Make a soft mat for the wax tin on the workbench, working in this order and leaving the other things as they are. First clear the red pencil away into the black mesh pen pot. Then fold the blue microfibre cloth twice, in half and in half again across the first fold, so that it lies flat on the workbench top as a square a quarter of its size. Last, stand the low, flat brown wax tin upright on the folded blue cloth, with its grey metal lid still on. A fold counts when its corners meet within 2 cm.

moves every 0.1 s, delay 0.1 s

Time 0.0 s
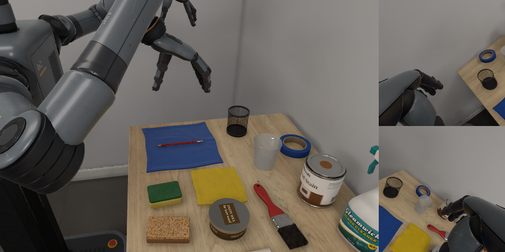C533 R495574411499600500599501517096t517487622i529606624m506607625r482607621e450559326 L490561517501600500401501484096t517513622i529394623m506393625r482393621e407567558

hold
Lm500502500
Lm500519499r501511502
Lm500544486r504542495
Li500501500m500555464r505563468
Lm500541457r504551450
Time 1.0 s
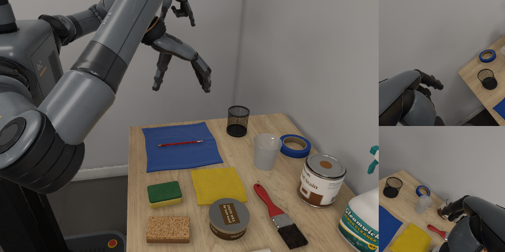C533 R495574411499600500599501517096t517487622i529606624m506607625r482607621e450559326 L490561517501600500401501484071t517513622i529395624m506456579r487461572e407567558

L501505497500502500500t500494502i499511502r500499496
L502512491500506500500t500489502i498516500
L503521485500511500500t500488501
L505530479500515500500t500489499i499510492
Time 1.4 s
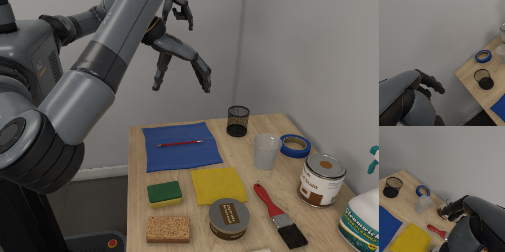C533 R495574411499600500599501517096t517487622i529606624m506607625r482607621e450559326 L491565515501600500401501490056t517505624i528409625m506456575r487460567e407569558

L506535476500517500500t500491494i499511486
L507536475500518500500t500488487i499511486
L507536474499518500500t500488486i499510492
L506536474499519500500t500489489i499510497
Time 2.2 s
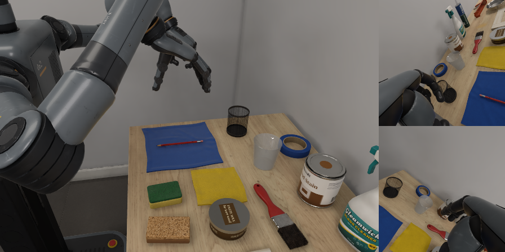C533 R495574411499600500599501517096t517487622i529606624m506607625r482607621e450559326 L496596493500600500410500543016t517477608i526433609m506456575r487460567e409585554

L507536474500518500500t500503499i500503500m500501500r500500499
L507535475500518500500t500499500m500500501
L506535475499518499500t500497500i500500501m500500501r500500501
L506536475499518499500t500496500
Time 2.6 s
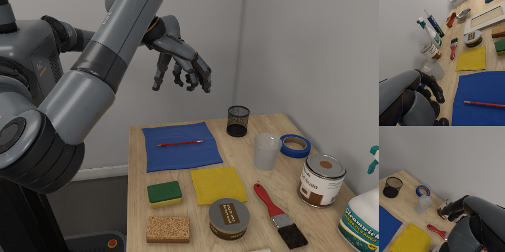C533 R495574411499600500599501517096t517487622i529606624m506607625r482607621e450559326 L499613482500600500425500566013t517476608i526436609m506456575r487460566e414592550

L506537475500518500500t500497499i500504499m500500499
L507536475500518500500t500492497i499509496m500500497r500500497
L506538476500517500500t500499500i500499500m500500499r500499500
L505541479499515500500m500500501r500500501
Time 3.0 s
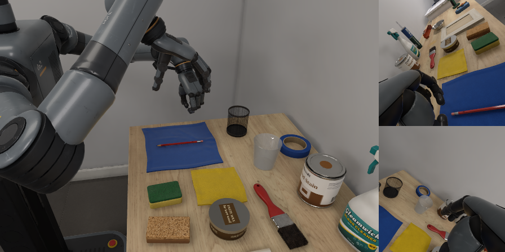C533 R495574411499600500599501517096t517487622i529606624m506607625r482607621e450559326 L502629471500600500446500584004t518469606i525441607m506456573r487460565e419599543

L504541484499511500500
L502539490500507499500
L501533495500504499500
L500526498
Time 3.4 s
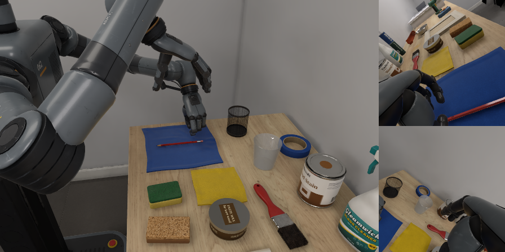C533 R495574411499600500599501517096t517487622i529606624m506607625r482607621e450559326 L504647464500600500460500592009t517472607i526436609m506456575r487460567e423604537

L500516500
L499506500
hold
L500500500
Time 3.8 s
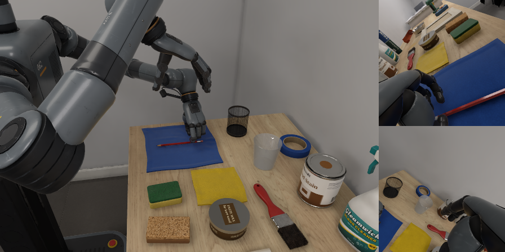C533 R495574411499600500599501517096t517487622i529606624m506607625r482607621e450559326 L504653464500600500460500592009t517472607i526436609m506456575r487460567e422607535

hold
L501501500
L501503499
L502504499
L502504499
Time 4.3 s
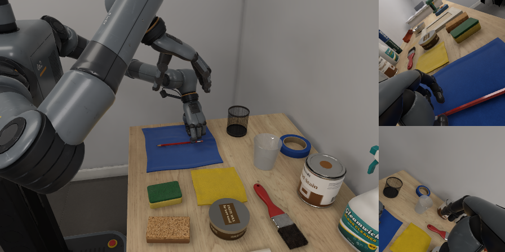C533 R495574411499600500599501517096t517487622i529606624m506607625r482607621e450559326 L504653464500600500460500592009t517472607i526436609m506456575r487460567e422607535

L501504499500501500500
L501505499
L501505499
L500505499
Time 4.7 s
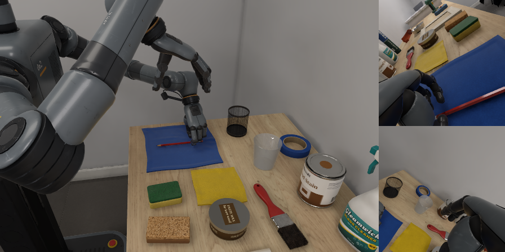C533 R495574411499600500599501517096t517487622i529606624m506607625r482607621e450559326 L505655464500600500461500592009t517472607i526436609m506456575r487460567e423608534

L500505500
L500505500
L500505500
L500505500
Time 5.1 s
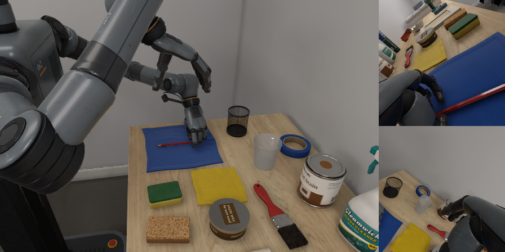C533 R495574411499600500599501517096t517487622i529606624m506607625r482607621e450559326 L505658463500600500461500592009t517472607i526436609m506456575r487460567e423608533

L500505500
L500505500
L500500500
hold
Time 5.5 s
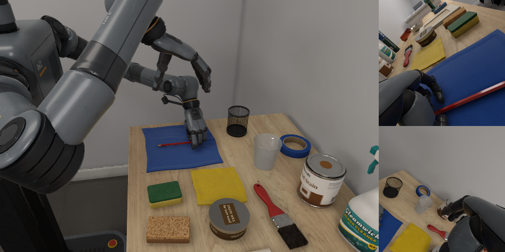C533 R494574411499600500599501517096t517487622i529606624m506607625r482607621e450559326 L505659463500600500461500592009t518472607i526436608m506456575r487460567e423609533

Li500499501
Lt500501501
hold
hold
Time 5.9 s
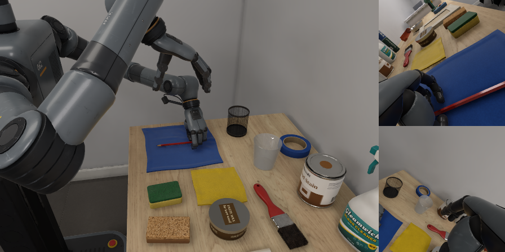C533 R495574411499600500599501517096t517487622i529606624m506607625r482607621e450559326 L505659463500600500461500592009t518472607i526436609m506456575r487460567e423609533

L500498500
L500497500t499501501
hold
L500498500t500500499
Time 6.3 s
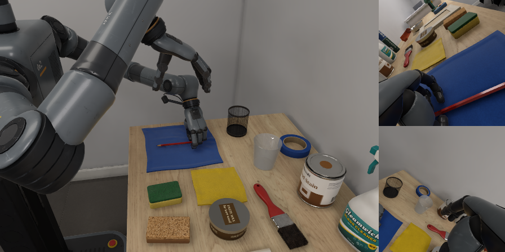C533 R495574411499600500599501517096t517487622i529606624m506607625r482607621e450559326 L505659463500600500461500592010t517472608i526435609m506456575r487460567e423609533

Lt500499499
hold
Lt500497500i500503500
Lt500496500i499505500
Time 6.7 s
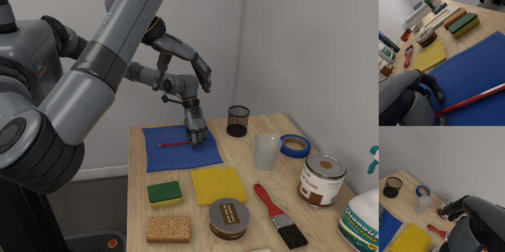C533 R495574411499600500599501517096t517487622i529606624m506607625r482607621e450559326 L505658463500600500461500592010t517472607i526435609m506456575r487460567e423609533

Li499505500
Li499505500
Lt500498500i499505500
Li499506499
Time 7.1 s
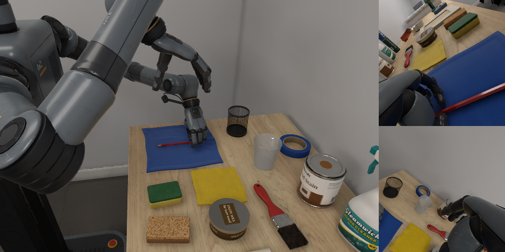C533 R495574411499600500599501517096t517487622i529606624m506607625r482607621e450559326 L505658463500600500461500592003t517468608i525441609m506456575r487460567e423609533

Lt500497500i499506499
Lt500496500i499505500
Lt500496500i500504500
Lt500500499i500500499
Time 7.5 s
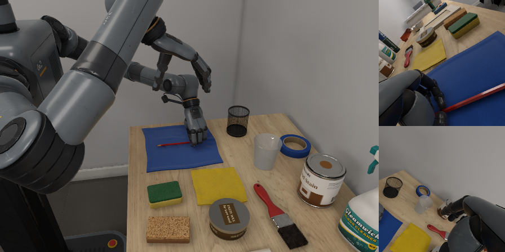C533 R495574411499600500599501517096t517487622i529606624m506607625r482607621e450559326 L505658463500600500461500592000t517466608i524447609m506456575r487460567e423609533

Lt501498498i500503497m500500499r500500499
Lt501496497i500505496m500500497r500500497
Lt501495498
Lm500500497r500500497
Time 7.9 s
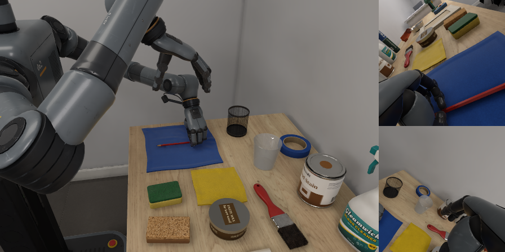C533 R495574411499600500599501517096t517487622i529606624m506607625r482607621e450559326 L505658463500600500461500592000t517465607i524448609m506456574r487460566e423609533

Lt501494498i499506497m500500497r500500497
Lm500500497r500500497
Lm500500497r500500497
hold
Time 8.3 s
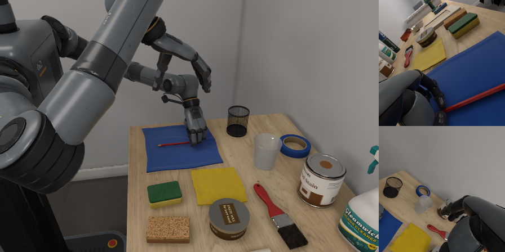C533 R495574411499600500599501517096t517487622i529606624m506607625r482607621e450559326 L505658463500600500461500592000t517465607i524448609m506456569r487460561e423609533

Lm500500497r500500497
L500499500
L500491500m500500497r500499498
L500482501
L499479500
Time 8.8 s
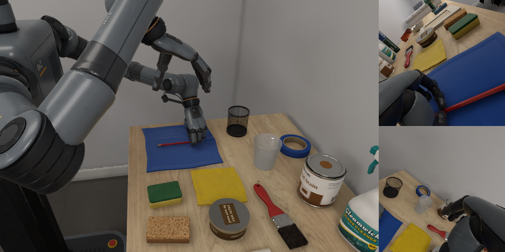C533 R495574411499600500599501517096t517487622i529606624m506607625r482607621e450559326 L505657463500600500461500592000t517465607i524448609m506456566r487459558e423608533

L499482500m500499498r500499499
L500489500
hold
hold
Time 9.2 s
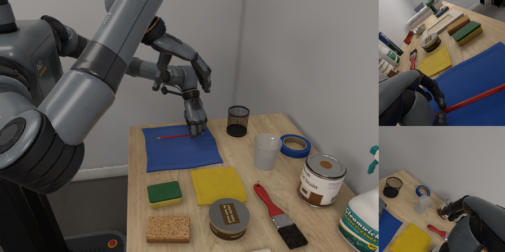C533 R495574411499600500599501517096t517487622i529606624m506607625r482607621e450559326 L505649463500600500461500592000t517465607i524448609m506455564r487458557e424606535

hold
L504490502501500497500
L508479504501500493500
L512467505502500488500
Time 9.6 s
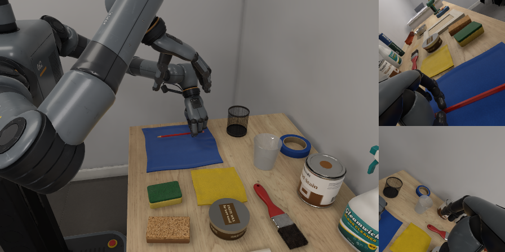C533 R495574411499600500599501517096t517487622i529606624m506607625r482607621e450559326 L507646464503600501461501592000t517465607i524448609m506455563r487458557e424605535

L515460506502500485500
L518456508503500484500
L520457508503500483500
L523460509503500482500
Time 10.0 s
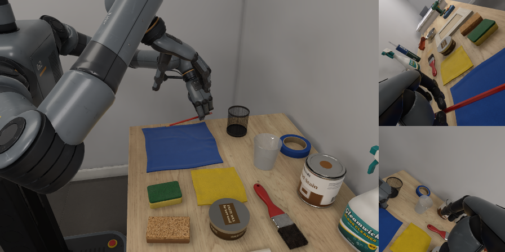C533 R495574411499600500599501517096t517487622i529606624m506607625r482607621e450559326 L514628467526597505462506592000t517465607i524448609m506455563r487458557e424601538

L524465510503500482500
L526468512503500482500
L527472512503500482500
L528477512503500482500
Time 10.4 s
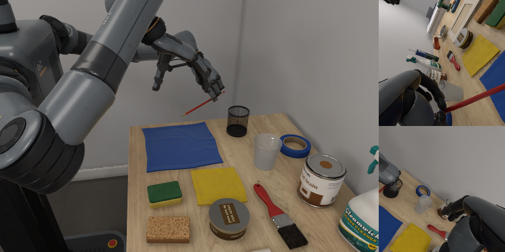C533 R495574411499600500599501517096t517487622i529606624m506607625r482607621e450559326 L526613472551586509464512593000t517465607i524448609m506455563r487458557e425598540

L529480513503500482500
L529481513503500482500i499507496r500499499
L530482514502500482500
L530483514502500482500
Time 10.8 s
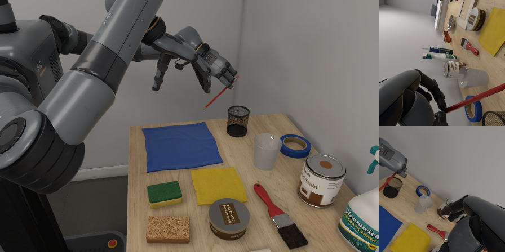C533 R495574411499600500599501517096t517487622i529606624m506607625r482607621e450559326 L540603478572569512468517593000t517465608i524448609m506455563r486457556e426597539

L531485513503500482500
L533492512503500482500
L534500510503500484500
L528506507502500488500
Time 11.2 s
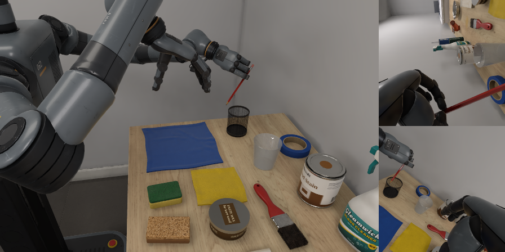C533 R495574411499600500599501517096t517487622i529606624m506607625r482607621e450559326 L555597484587547514473521594000t517465608i524448609m506455563r486457556e429598536

L520508504501500492500
L510507502
hold
hold
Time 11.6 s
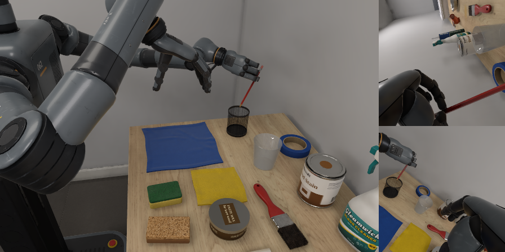C533 R495574411499600500599501517096t517487622i529606624m506607625r482607621e450559326 L562599485591539515475522594000t517465608i524448609m506455563r486457556e432599532

hold
hold
L500508499
L499517499
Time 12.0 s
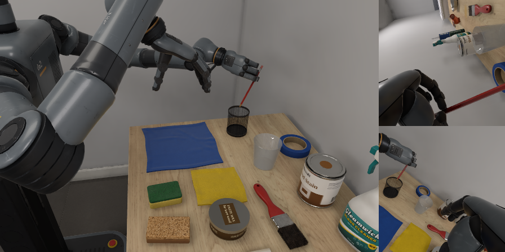C533 R495574411499600500599501517096t517487622i529606624m506607625r482607621e450559326 L562600485591539515475522594000t517465608i524448609m506455563r486457556e432599532

L497524500
L495528500500500499500
L494530499
L495530499
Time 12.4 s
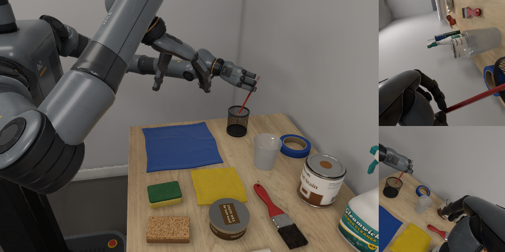C533 R495574411499600500599501517096t517487622i529606624m506607625r482607621e450559326 L561611485591538515476522594000t517465608i524448609m506455563r486457556e429604531

L495530499
L495529499
L496523499
L497517500
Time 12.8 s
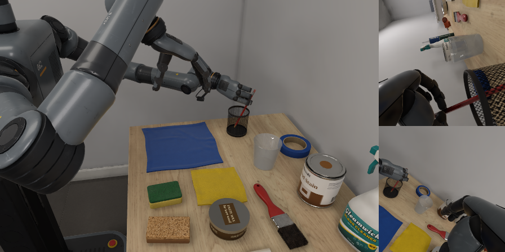C533 R495574411499600500599501517096t517487622i529606624m506607625r482607621e450559326 L559624485591538515476522594000t517465608i524448609m506455563r486457556e426610529

L498509500
hold
hold
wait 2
L500500500t501495500i500505498m500500501
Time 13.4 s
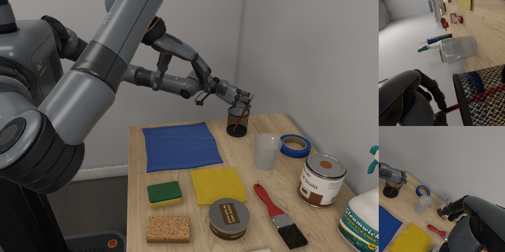C533 R495574411499600500599501517096t517487622i529606624m506607625r482607621e450559326 L558627484591538515476522594000t517465608i524448609m506455563r486457556e425611528

Lt501501506i500493509m500503512r500502504
Lt498522515i502470517m500495537r501505527
Lt499537514i503461515m500461556r500481558
Lt501538508i504459504m500436546r496445560
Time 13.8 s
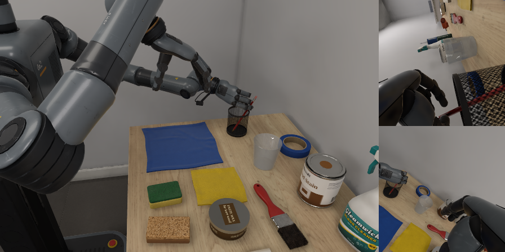C533 R495574411499600500599501517096t517487622i529606624m506607625r482607621e450559326 L558627484591538515476522594016t516476619i526430624m506457589r487464573e425611528

Lt502525501r495433536
Lt501514498i501488498r496458508
Lt500508498m500490499r499486499
Li500496499r499492498
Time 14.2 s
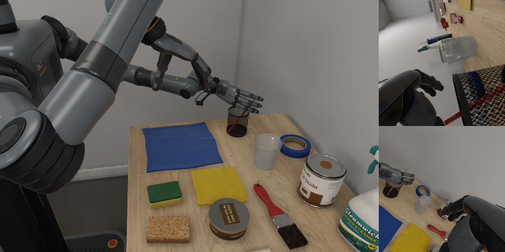C533 R495574411499600500599501517096t517487622i529606624m506607625r482607621e450559326 L558627484591538515476522594096t517509623i529397624m506396624r483400623e425611528

Lm500498500
R500503501t500505501i499495501m500494500r500495500 L494497498499498501500t500489501i499507500m500507500r500503499
R500509504t500510502i499489501m500489500r501489500 L485493496497496503500t500482502i499512501m500513501r501511500
R499516507t500510501i499489501m500488500r501488500 L474489495494492506500t500484501i499511500m500513500r501511500
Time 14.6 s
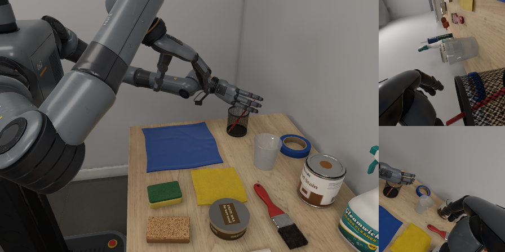C533 R495575412499600500599501517096t517490623i529602624m506604625r482604621e450559326 L556627484590539516473523594091t517506623i528400625m506397624r483398621e424613527

R499522510t500512500i499488500m500488500r501489500 L464485494491488508500t500487500i499510500m500512500r501511500
R499527512t500511500i499488500m500488500r501488500 L460488496489485510500t500488500i499512500m500512500r501511500
R499530513t500512500i499489500m500488500r501488500 L463494499487484511500t500486500i499512500m500512500r501511500e473530463
R500533515500499499500t500514500i499489500m500488500r501488500 L467500500487483511500t500488500i499512500m500512500r501511500e477525462
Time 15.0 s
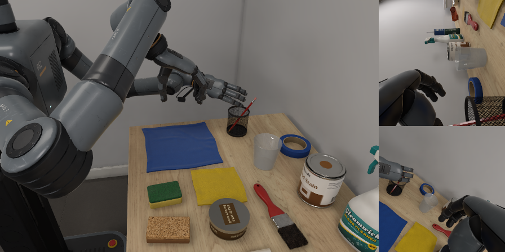C533 R495586416499600500599501517066t517505624i527586625m506588625r484588621e452563328 L540622482581554525454531583057t517488624i527415625m506413625r484413621e412626518

R500534515t500512500i499489500m500488500r501488500 L470505501487483511500t500497500i499511500m500512500r501512500e480518468
R500534515t500510500i499494500m500493500r501493500 L470506502487483512500t500499500i500505500m500505500r500505500e484511481
R500533515t500502500i499495500m500495500r500495500 L470506502487483512500t500499500i500504500m500505500r500505500e487506493
R499533515t500502500i500497500m500497500r500497500 L470506501488483512500r500503500e489505495
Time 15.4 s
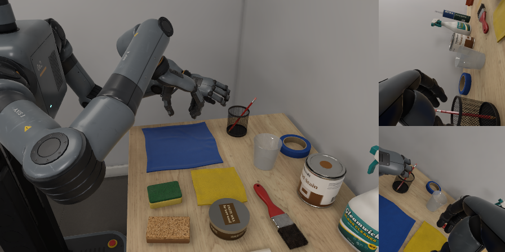C533 R495601423499600500598501518040t517519624i526575625m506575625r485575621e455569331 L526625483563572530430535562039t517481624i526426625m506425625r485424621e403634506

R499533515t500499500i500499500m500499500 L471507501488483512500t500499500m500501500e490503497
R500534515500499500500t500504499i500497499m500499499 L471507501487484512500t500494499i500504499m500502499e491503497
R500534515t500502500i500499500m500499500 L471507501487484512500t500499500i500501500m500501500e492502499
R500533514t500503500i500497500 L470507501487484512500i500499500e493502499
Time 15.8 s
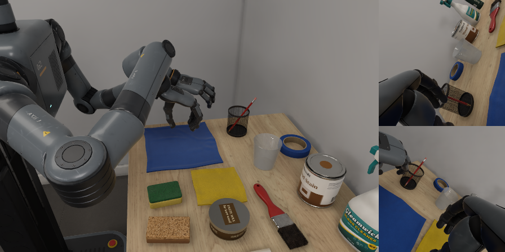C533 R494616430499600499598501519036t517520623i526572624m506573624r485573621e458576336 L512628484541587527412531535032t517478623i526430624m506428624r485428621e398636504

R500533514t500507499i500495499m500497500 L470507501487484512500e494501502
R499533513t500501500i500501500m500499500 L470508502487484512500e494502500
R499533511501499499500i500502500 L471507502488484512500e493502495
R500531508 L471509502488484512500e493501498
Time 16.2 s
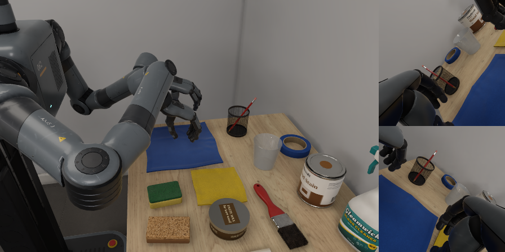C533 R494630435499600499598501519030t517524623i526570624m506571624r485573621e460584341 L499632485520597517402519507034t517479624i526428625m506428625r485428621e395637504

R500529506m500501500 L471512502487484512500e491501501
R500527504 L475520502489487510500e486502501
R499525502t500499500 L484529501493491507500e481502498
R499521501 L491532500496495505500
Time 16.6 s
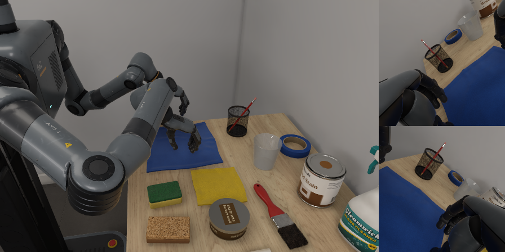C533 R494643438500600500598500519033t517522623i526572624m506572624r485573621e459590343 L487639485503600502401503484034t517479624i526428625m506428625r485428621e389638504

R500516500 L496527500
R500509500 L499517500
R500503500 L500507500
R500501500
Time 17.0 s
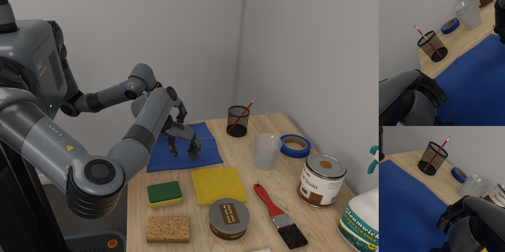C533 R494649438500600500598500519034t517522623i526572624m506572624r485573621e458593344 L485649485500600500402500481034t517479624i526428625m506428625r485428621e383638503

hold
hold
R500503500 L501503500
R500510500 L502510500
R499515500 L502515500
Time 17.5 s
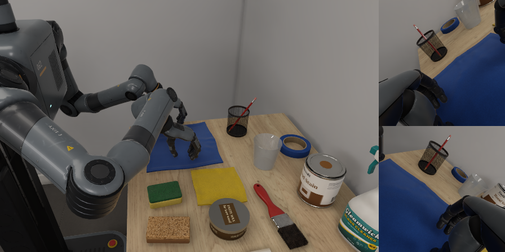C533 R494650438500600500598500519034t517522623i526572624m506572624r485573621e458593344 L485650485500600500402500481034t517479624i526428625m506428625r485428621e383638503

R499516500 L502516500
R499512500 L501513500
R499507500 L501507500
R499504500 L500504500m500499500
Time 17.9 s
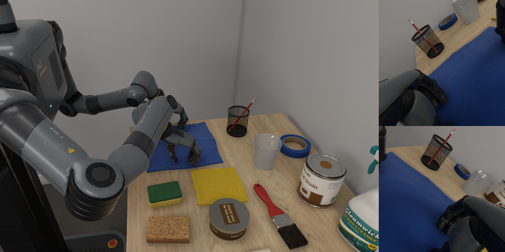C533 R494656438500600500598500519034t517521623i526572624m506572624r485573621e457595344 L486656485500600500402500481034t517479624i526428624m506429624r485428621e381638503

R500504500 Lt500499500
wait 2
R500503500t500499501 L500503500
Rm500500501 Lt499499500m500499501
hold
Ri500501501
hold
Rt500505500i500495500m500494500r500495500 Lt500495500i500504500m500505500r501506500
R500503499i499493500
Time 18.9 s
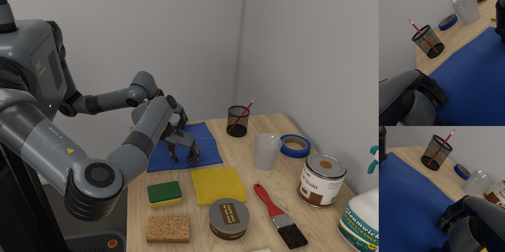C533 R494656438500600501598500519033t517522624i526572625m506572625r485573621e457595344 L486656485500600500402500481034t517478624i526428625m506428625r485428621e381638503

Rt500506500m500494500r500494500 Lt500495500i500505500m500505500r501506500
Rt500506500i499494500m500494500r500494500 Lt500495500i500505500m500505500r501506500
R501503500t500506500i499493500m500494500r500494500 Li500505500m500505500r501506500
Rt500506500i499493500m500494500r501494500 L501503501t500495500i500505500m500505500r501506499
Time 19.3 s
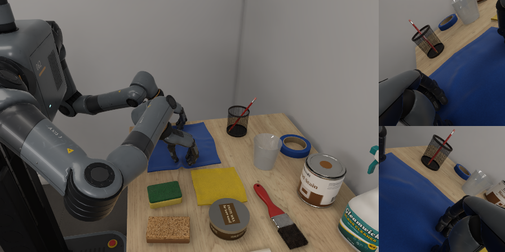C533 R494656438500600501598500519022t517527624i525565625m506565625r486566621e457595344 L486656485500600500402500481024t516474624i525433625m506434625r486435621e381638503

Rt500507499i499493499m500494499r501494500 Lt500495500i500505500m500505500r501506499
Rt500507499i499492499m500494499r501494500 Lt500494500i500505500m500505500r501506500
Rt500507500m500495500r501494500 Lt500494500i500505500m500505500
Rt500505500i499494500m500496501r501494500 Lt500494500i499505500m500505500r500505500
